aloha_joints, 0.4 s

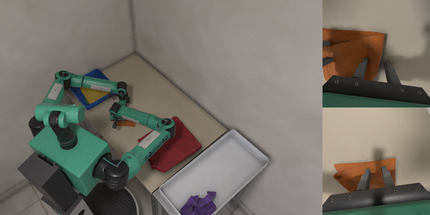R joints 78 8 -100 99 -115 74 -118, 496 109 18, 18 13 -98, -56 83 1, 30. L joints 82 33 -100 90 -95 75 -5, 611 155 13, -3 -2 -100, 89 45 -4, 45. Torso joints 635. Base. Camera -252 -698 1543, 52 33 -79, 53 -85 0
[1.423, 0.581, -1.750, 1.574, -1.662, 1.311, -0.089, 0.41, 1.360, 0.134, -1.747, 1.731, -2.012, 1.290, -2.052, 0.28, 0.635, 0.000, 0.000, 0.000]

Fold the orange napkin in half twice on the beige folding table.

[1.416, 0.580, -1.755, 1.570, -1.668, 1.304, -0.092, 0.41, 1.359, 0.149, -1.744, 1.731, -2.006, 1.280, -2.066, 0.18, 0.634, 0.000, 0.000, 0.000]
